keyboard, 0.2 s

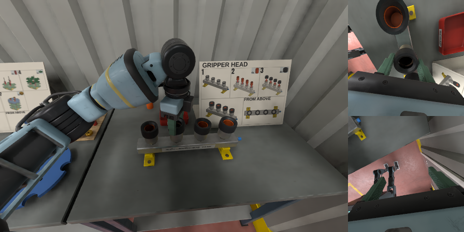R 419 133 75, 0 100 0, 99 0 -12, 110. L 8 294 290, 1 100 0, 38 0 92, 56. Base. Head 7 41. Camera 443, 0 66 75, 100 0 0

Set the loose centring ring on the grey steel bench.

L> r1 x8
